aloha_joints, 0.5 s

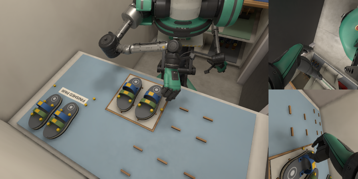R joints 83 31 -73 117 38 -97 40, 507 -53 952, 18 -38 -91, 90 43 0, 11, tips 15 28 124, 15 66 125, 7 43 74, -10 40 66, -21 39 59. L joints -51 -2 4 135 -19 -101 43, 12 275 653, -77 -19 -61, -25 -78 57, 96, tips 15 12 123, 21 -106 124, 4 -106 125, -13 -107 122, -28 -104 102. Torso joints 211. Base. Camera 925 -57 1596, -55 -19 -81, -18 98 -10
[-0.885, -0.040, 0.076, 2.350, -0.324, -1.766, 0.743, 1.00, 0.015, 0.012, 0.123, 0.021, -0.106, 0.124, 0.004, -0.106, 0.125, -0.013, -0.107, 0.122, -0.028, -0.104, 0.102, 1.453, 0.549, -1.269, 2.043, 0.657, -1.698, 0.700, 0.12, 0.015, 0.028, 0.124, 0.015, 0.066, 0.125, 0.007, 0.043, 0.074, -0.010, 0.040, 0.066, -0.021, 0.039, 0.059, 0.211, 0.000, 0.000, 0.000]

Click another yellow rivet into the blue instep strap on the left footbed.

[-0.884, -0.040, 0.077, 2.349, -0.323, -1.766, 0.743, 1.00, 0.015, 0.012, 0.123, 0.021, -0.106, 0.124, 0.004, -0.106, 0.125, -0.013, -0.107, 0.122, -0.028, -0.104, 0.102, 1.453, 0.392, -1.291, 1.840, 0.576, -1.883, 0.905, 0.13, 0.015, 0.027, 0.124, 0.015, 0.067, 0.125, 0.007, 0.043, 0.074, -0.010, 0.040, 0.066, -0.021, 0.039, 0.059, 0.211, 0.000, 0.000, 0.000]
